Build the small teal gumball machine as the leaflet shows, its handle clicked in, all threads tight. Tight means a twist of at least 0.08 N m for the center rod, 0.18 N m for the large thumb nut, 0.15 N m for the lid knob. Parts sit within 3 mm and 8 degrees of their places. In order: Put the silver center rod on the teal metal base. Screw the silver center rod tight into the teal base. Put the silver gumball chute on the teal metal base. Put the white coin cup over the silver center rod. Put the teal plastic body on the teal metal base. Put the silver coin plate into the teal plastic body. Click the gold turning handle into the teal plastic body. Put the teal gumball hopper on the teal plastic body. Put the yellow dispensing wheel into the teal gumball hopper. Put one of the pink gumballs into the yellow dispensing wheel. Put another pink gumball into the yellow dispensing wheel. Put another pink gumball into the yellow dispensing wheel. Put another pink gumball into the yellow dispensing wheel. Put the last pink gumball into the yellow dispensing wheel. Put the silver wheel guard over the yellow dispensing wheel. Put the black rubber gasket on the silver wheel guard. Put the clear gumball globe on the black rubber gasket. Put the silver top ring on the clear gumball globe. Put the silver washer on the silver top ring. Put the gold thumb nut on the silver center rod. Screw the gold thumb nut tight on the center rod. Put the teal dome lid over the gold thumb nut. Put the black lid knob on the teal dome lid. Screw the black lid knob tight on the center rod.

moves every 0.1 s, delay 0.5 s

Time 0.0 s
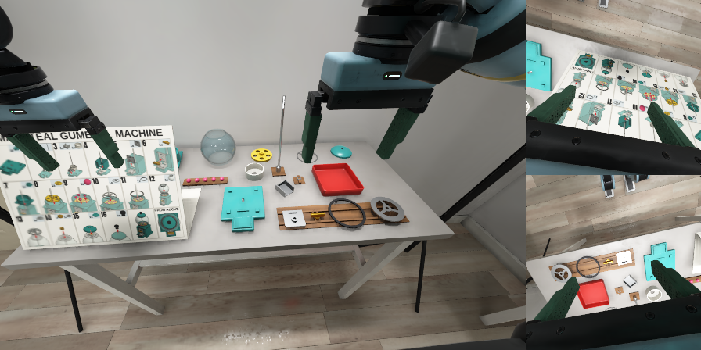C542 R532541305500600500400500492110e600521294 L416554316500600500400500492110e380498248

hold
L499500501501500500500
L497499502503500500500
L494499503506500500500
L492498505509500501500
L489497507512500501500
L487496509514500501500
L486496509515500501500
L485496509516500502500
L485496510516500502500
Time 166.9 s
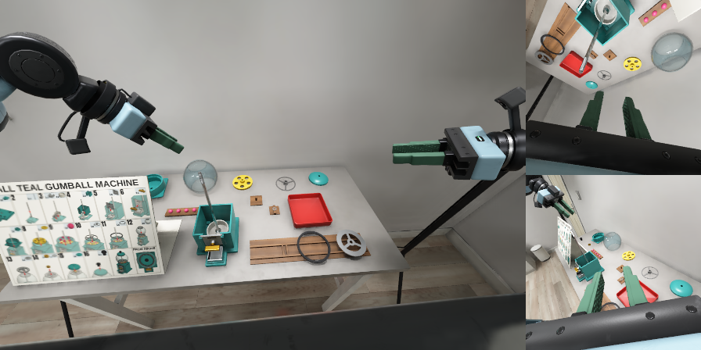C542 R571555328417534543546500589030e647544234 L450558339543582537435500576031e372521265

B499519490
B499522488
B498524487
B498527485
B498529484
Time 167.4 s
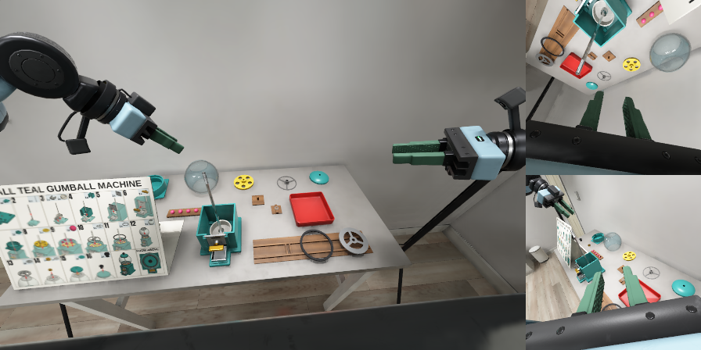C542 R571555328417534543546500589030e648544235 L450558339543582537435500576031e373521265

L499500500 B499532483
B499534482
B498535481
B498536480
B498537480
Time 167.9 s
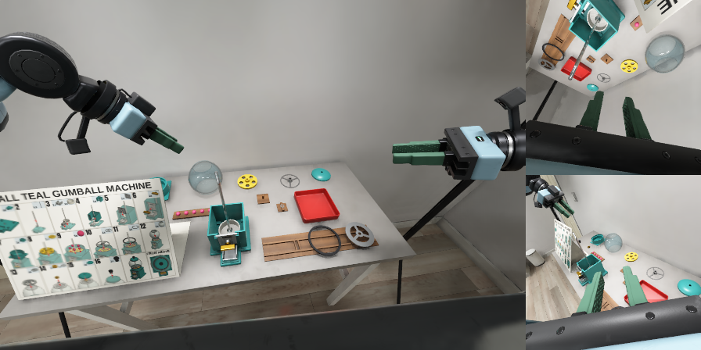C542 R571555328417534543546500589030e647544234 L450557339543582537435500576031e372521265

B498538479
B498538479
B498539479
B498539479
B498539479
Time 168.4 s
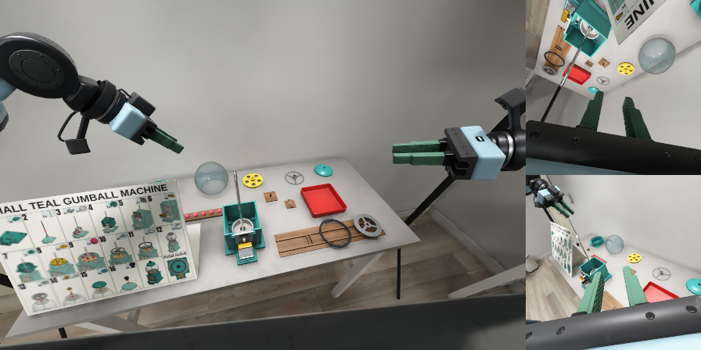C542 R571555328417534543546500589030e647544234 L450557340543582537435500576031e372521265

B498538479
B498537479
B498536480
B499535481
B499533482
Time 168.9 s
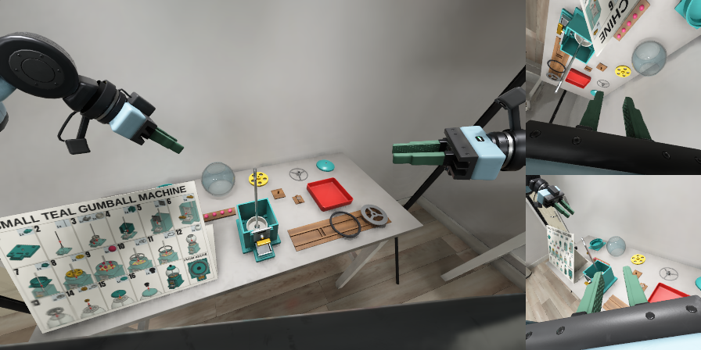C542 R571555328417534543546500589030e647544234 L450558339543582537435500576031e372521265

B498532483
B498530484
B498528485
B499525486
B499523487
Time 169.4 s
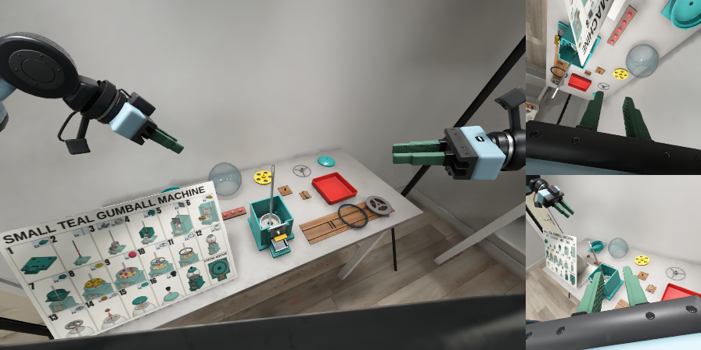C542 R571555328417534543546500589030e649544235 L450558339543582537435500576031e374521264

B499520489
B499517491
B499514493
B499511494
B499508495
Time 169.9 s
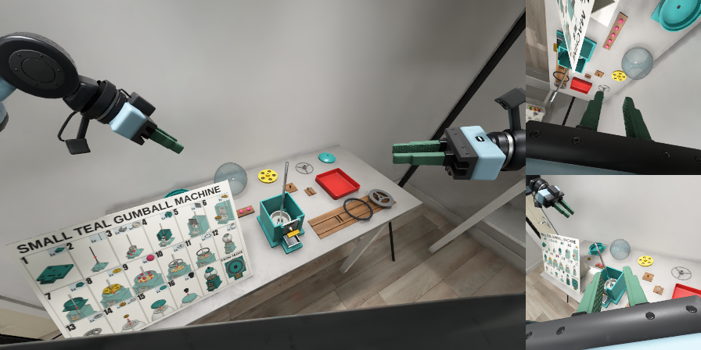C542 R571555328417534543546500589030e647544234 L450558339543582537435500576031e372521265

B500505497
hold
B500501500
hold
B500502499
